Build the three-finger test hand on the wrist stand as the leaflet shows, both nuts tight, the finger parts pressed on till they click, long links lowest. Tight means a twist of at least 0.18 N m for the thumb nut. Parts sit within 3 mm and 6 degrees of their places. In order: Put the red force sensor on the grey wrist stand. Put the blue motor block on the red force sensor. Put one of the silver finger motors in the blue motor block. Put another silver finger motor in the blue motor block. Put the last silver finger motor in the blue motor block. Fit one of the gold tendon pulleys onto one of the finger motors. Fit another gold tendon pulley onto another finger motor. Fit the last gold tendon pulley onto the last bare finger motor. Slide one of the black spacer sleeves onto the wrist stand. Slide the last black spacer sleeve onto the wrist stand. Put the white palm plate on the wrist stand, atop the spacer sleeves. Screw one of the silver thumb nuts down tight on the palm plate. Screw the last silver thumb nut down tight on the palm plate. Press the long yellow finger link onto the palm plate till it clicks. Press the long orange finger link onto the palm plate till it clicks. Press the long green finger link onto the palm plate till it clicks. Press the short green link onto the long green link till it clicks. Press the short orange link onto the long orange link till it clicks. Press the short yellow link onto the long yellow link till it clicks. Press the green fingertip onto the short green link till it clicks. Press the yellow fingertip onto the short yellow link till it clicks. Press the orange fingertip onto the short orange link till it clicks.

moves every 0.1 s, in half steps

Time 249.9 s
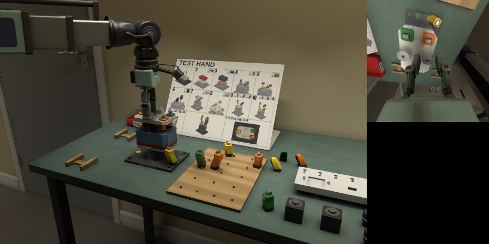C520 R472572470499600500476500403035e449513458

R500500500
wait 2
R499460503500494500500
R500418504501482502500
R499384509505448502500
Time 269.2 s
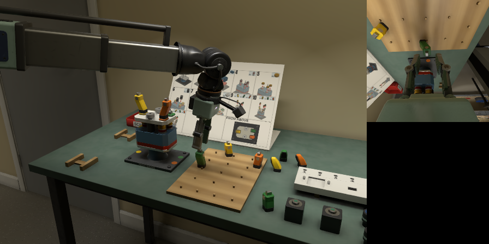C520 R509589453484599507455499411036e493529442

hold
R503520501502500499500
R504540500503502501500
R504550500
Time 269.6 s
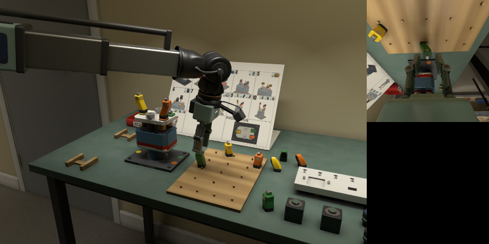C520 R509593453484598508455500411036e493531442

R503542501
R499524503
hold
hold
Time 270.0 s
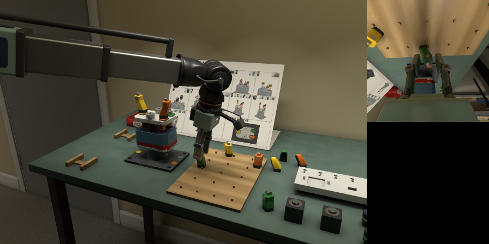C520 R509597453484598508454500411036e494536442

R500500500500500500464
hold
hold
hold
hold
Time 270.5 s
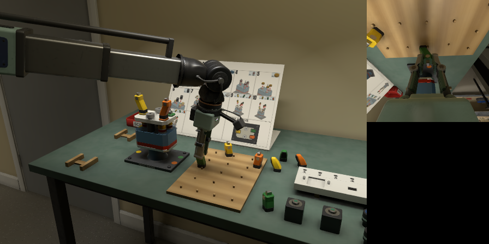C520 R509597453484598508454500411020e494536442

hold
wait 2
R497470499502498499500
R496436502501492497500
R489404511500472496500
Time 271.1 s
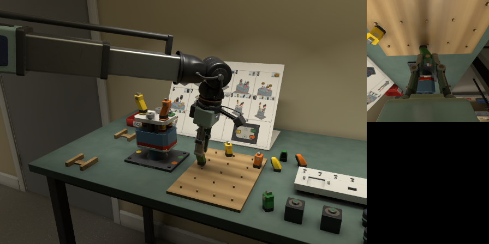C520 R509593453484598508456501410020e493533442

R480390525500450494500
R467386541499422492500
R455384553497402493500
R449384560498390494500
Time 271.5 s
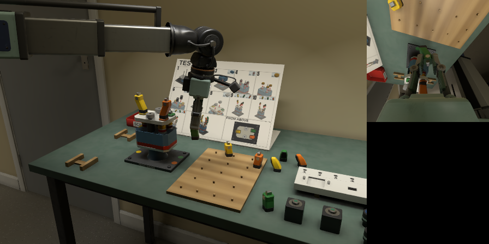C520 R504574459487599502493501400020e488516450

R448384562497384497500
R446384563496382502500
R446388563494380502500
R452416556493388505500
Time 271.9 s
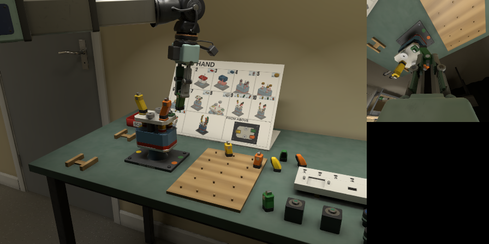C520 R495554470490599491559499419020e478498464

R463456543494402507500
R479506524496434506500
R491542510498464505500
R496550502
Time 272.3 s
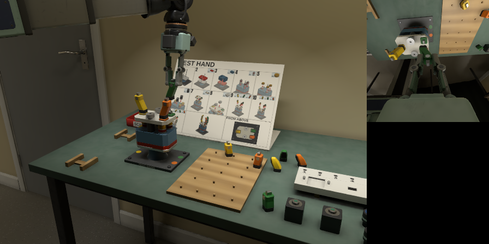C520 R490551475493599484588499453020e472496472

R498538501
R500520500
hold
hold
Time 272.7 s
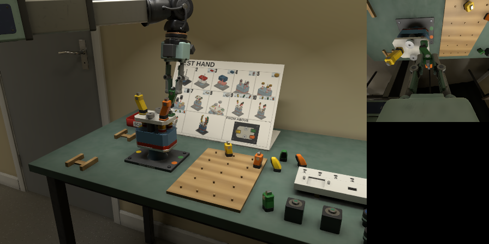C520 R490556475492598484589500455020e472501472

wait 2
R500502500
R502506499
R502512499497500499500
R504514498
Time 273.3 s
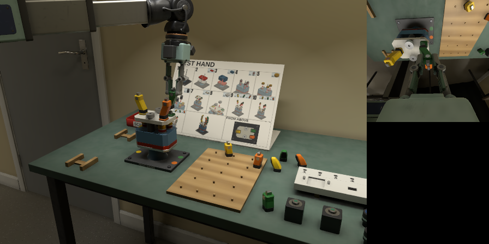C520 R490557475492598484589500455020e472501472

R502516499
R502514499
R502516499
R502514499
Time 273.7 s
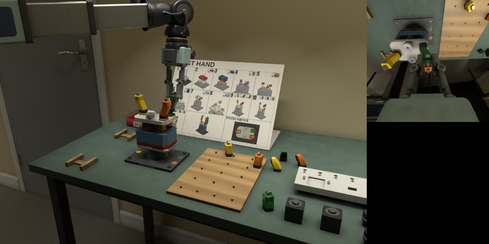C520 R490559475492598483589499455020e472504473

R502516499
R504516498
R501514497
hold
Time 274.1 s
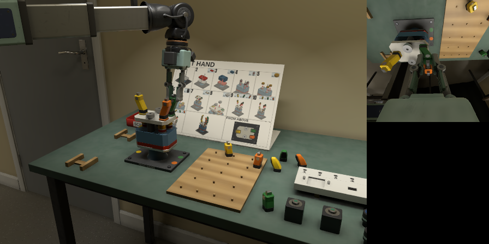C520 R490561475492598484589500455020e473505472

hold
R504506498
R504504498499500498514
R504502498499500498509
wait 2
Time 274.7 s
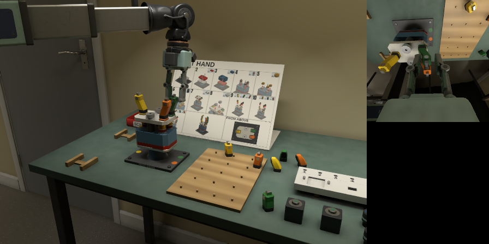C520 R491561475492598484589499455029e473505472

hold
hold
R500460500500504500500
R503426497499512498500
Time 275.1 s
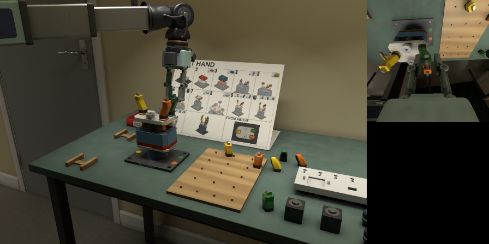C520 R491560475493598484589499454029e473504472

R523424476500536494500
R546456449500564489508
R570492418500586485500
R585512396500596485500
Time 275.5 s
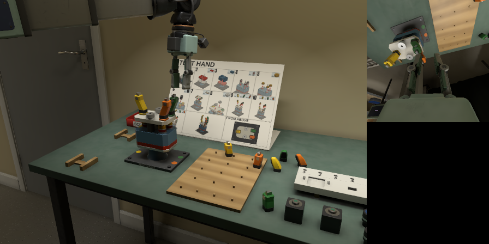C520 R497551468493599486571495429032e478496465

R589522388500596485500
R590526392500594485500
R586534398501594487500
R581540402501594487500
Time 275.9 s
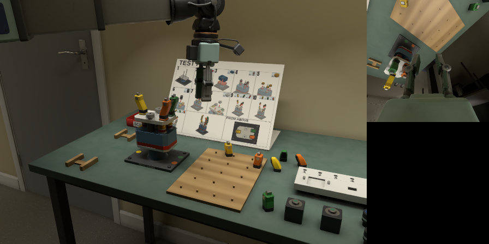C520 R512555449495599490521491403037e491499448

R578552399502596488500
R575558398500598489500
R574566401503598490500
R574574405503600490500
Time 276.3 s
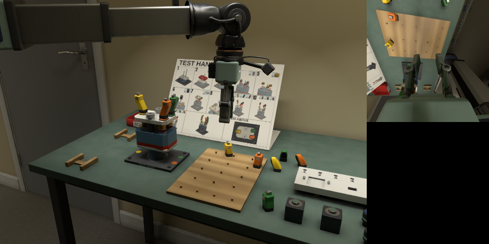C520 R525564432496600493464492407037e503507431

R572580410503598490500
R571584415503598492500
R570582418504598494500
R569580420504594494500
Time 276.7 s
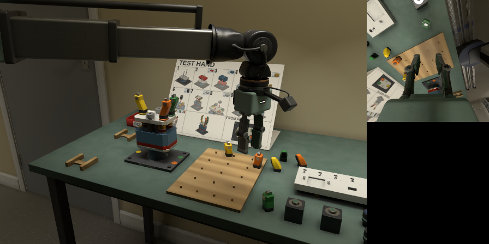C520 R538578417498600497418497443037e514520416

R553574435502574495500
R533570454503552497500
R517556474501528497500
R509544485502514499500
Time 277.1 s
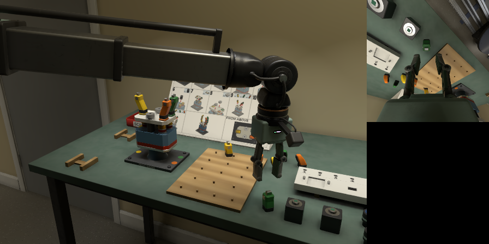C520 R545591407499600500403499476037e520530407

R506526493
R503512497500502500500
hold
hold
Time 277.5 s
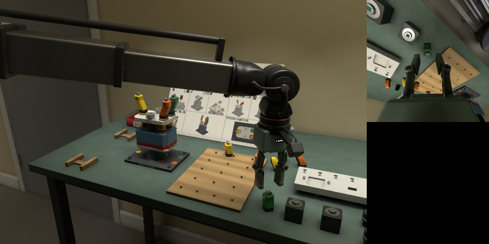C520 R546594406499600500402499478037e521533406

hold
R501520497
R500540496499500498500
R501560493
R500566496
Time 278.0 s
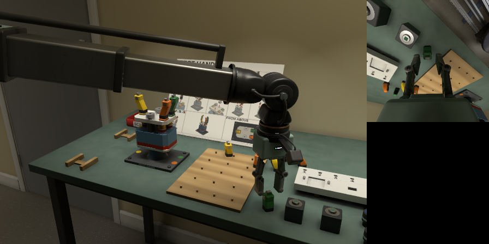C520 R546599406500600500402500478037e521538406

R500556496
R501542497
hold
R500508500
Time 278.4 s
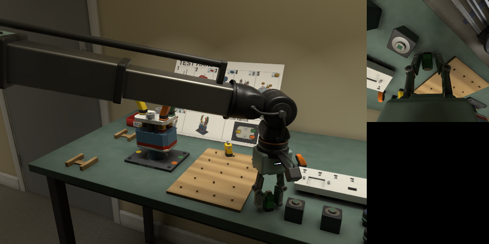C520 R546607405500600500402500478037e521545405

hold
R500502500500500500463
R500500500
hold
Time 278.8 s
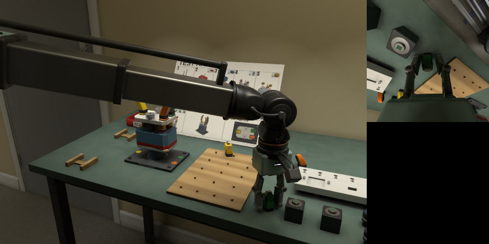C520 R546608405500600500402500478036e521545405

hold
hold
hold
hold
hold
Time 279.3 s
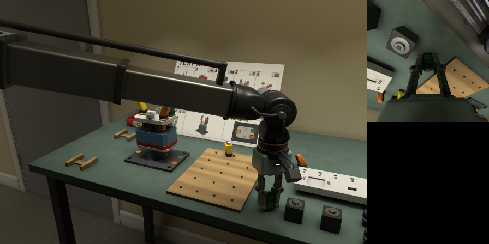C520 R546607405500600500402500478021e521545405

R494472507500496500500
R483444518500492500500
R463422543500484500500
R445418568500476500500
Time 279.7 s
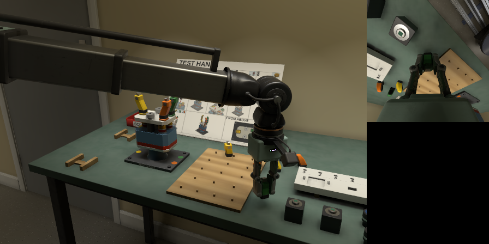C520 R542598409500600500404500473021e518539408

R431420584500468500500
R425420591500466500500
R420420595501464502500
R421420599501466502500
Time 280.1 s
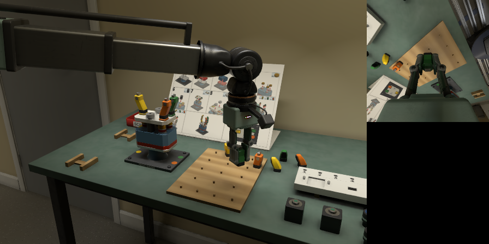C520 R529584425500600500411500454021e506526421

R420422601501466502500
R422424601500466500500
R419424598500464500500
R419424598500464500500
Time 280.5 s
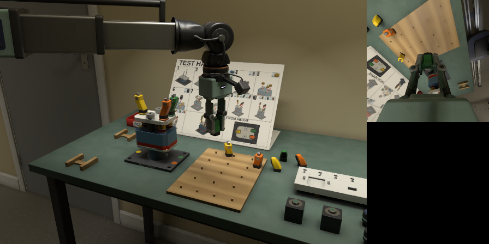C520 R516571443500600499423500436021e493515436

R422424594501466502500
R425424593501466502500
R427424592501466502500
R425424593500466500500
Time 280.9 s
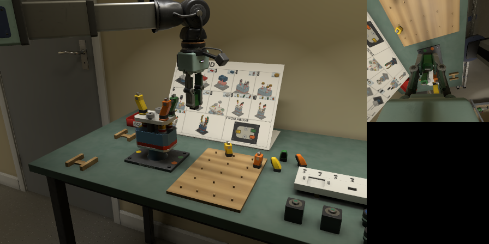C520 R503558459500600499437499422021e480503449

R425424591502466499500
R428432583500468500500
R447462560501474502500
R468498537501484502500
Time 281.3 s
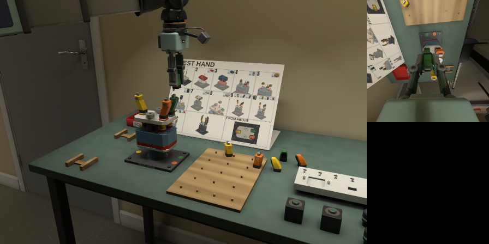C520 R492548472500600499452499412021e469493461

R483518518501492502500
R489520511
R494512507500498500500
R497508503
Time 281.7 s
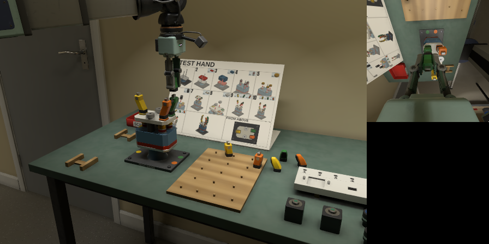C520 R490551474500600499454499411021e467496463

hold
hold
hold
R500506500
R498514501
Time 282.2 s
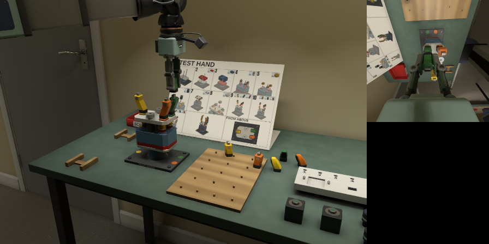C520 R490552474500600499455499411021e467496463

R498518501
R500518500
R499512498
hold
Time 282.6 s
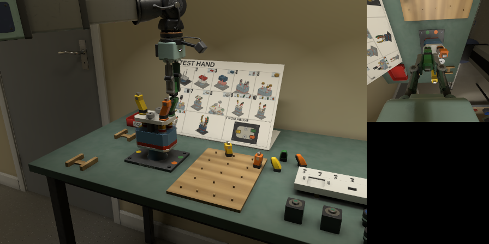C520 R490555474500600499455499411021e467499463

hold
R500500500
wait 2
R500502500
R500504500
R500508500
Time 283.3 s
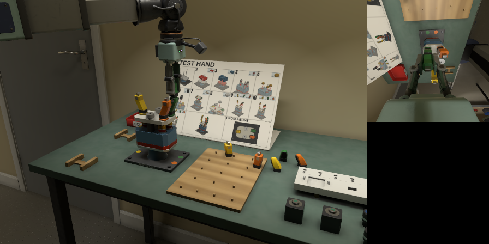C520 R490555474500600499455499411021e467499463

R500512500
R500512500
hold
hold
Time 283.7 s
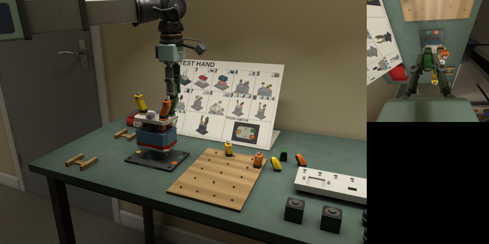C520 R490556474500600500455500411021e467500463

R500506500
R500504500500500500514
R500504500500500500508
hold
hold
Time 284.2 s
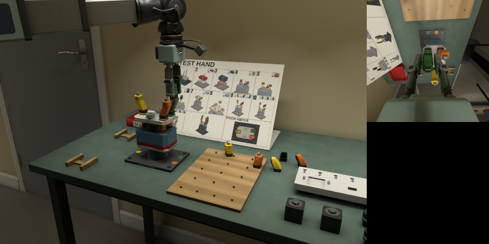C520 R490556474500600500455500411029e467500463

hold
R500498500
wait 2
R500468500
R501438502500500500507
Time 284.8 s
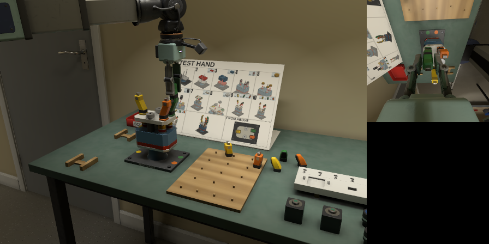C520 R490554474500600500455500411029e467499463

R501410502
R504410498
R521440494
R543482485
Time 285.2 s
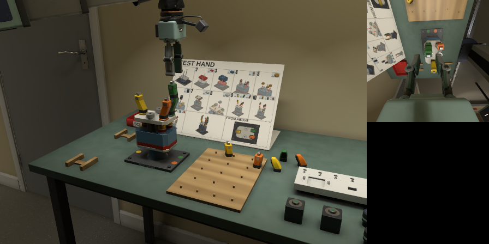C520 R492540473501600500455500411036e468487463

R572532475498502501500
R592570465498504501500
R601590461
R601598461500504500500
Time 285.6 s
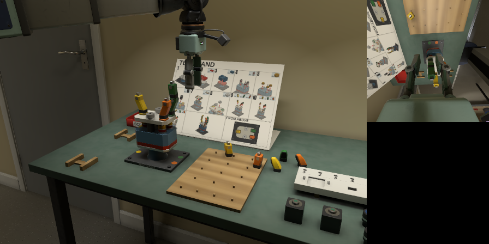C520 R507551468500600499453499412036e481494460

R604598464500504500500
R609598464500504500500
R611598466500504500500
R609596464
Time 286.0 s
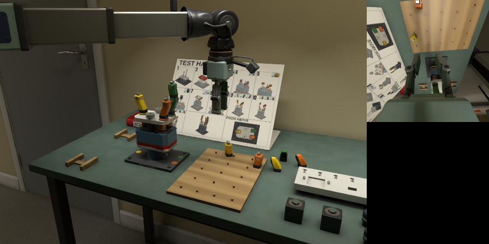C520 R525568462499600499451499413036e499509455

R609596464500504500500
R610598464
R605592466500504500500
R591582469
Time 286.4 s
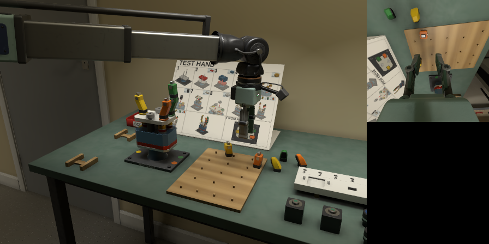C520 R544585456499600500449499414036e518524450

R566562477
R542542487499502498500
R521522494
hold
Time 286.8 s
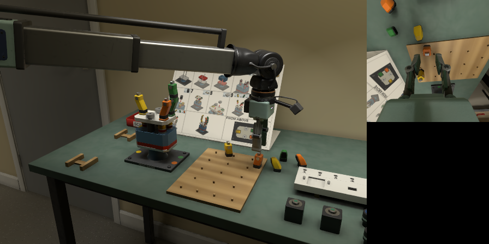C520 R551592453499600499448499414036e527532448

hold
hold
R499518503502500499500
R500538504
R500560504
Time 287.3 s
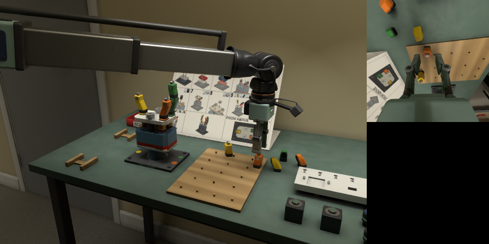C520 R551594453500600500448500414036e527534448

R500564504
R499554503
R498536501
hold
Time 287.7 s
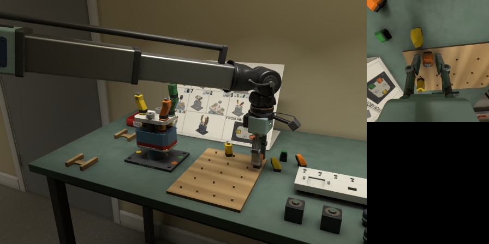C520 R551604454500600500448500414036e527542448

hold
hold
R500500500500500500464
hold
hold
